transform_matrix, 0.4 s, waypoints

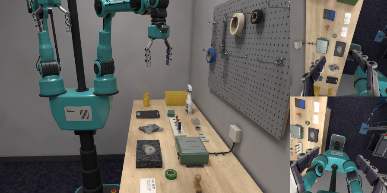R 363 36 739, 0 0 -100, 0 -100 0, 116. L 407 506 594, 0 0 -100, 41 -91 0, 88. Camera 1279 439 704, -96 0 -29, 1 100 -2
right matrix: 1.000 0.000 -0.002 0.363 0.000 -1.000 -0.002 0.036 -0.002 0.002 -1.000 0.739; gripper: 0.116
left matrix: 0.911 0.411 -0.003 0.407 0.411 -0.911 0.001 0.506 -0.002 -0.002 -1.000 0.594; gripper: 0.088

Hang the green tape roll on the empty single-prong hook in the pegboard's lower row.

right matrix: 1.000 0.000 -0.001 0.363 0.000 -1.000 -0.001 0.037 -0.001 0.001 -1.000 0.739
left matrix: 0.673 0.740 -0.002 0.416 0.740 -0.673 -0.004 0.533 -0.004 0.002 -1.000 0.441
